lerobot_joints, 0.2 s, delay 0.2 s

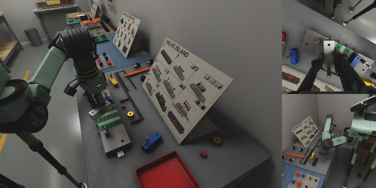R joints -65 104 52 138 52 103 73, 472 -41 142, 0 -1 -100, -43 90 -1, 26. Torso joints 619. Base. Camera 481 -460 517, 27 72 -64, 91 -40 -6
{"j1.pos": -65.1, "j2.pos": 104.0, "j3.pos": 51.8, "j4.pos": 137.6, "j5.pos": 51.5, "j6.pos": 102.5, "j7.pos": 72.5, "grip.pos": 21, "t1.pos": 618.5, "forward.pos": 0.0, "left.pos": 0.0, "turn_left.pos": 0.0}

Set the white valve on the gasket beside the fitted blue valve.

{"j1.pos": -81.9, "j2.pos": 102.5, "j3.pos": 59.5, "j4.pos": 138.8, "j5.pos": 58.7, "j6.pos": 99.5, "j7.pos": 114.6, "grip.pos": 17, "t1.pos": 617.8, "forward.pos": 0.0, "left.pos": 0.0, "turn_left.pos": 0.0}
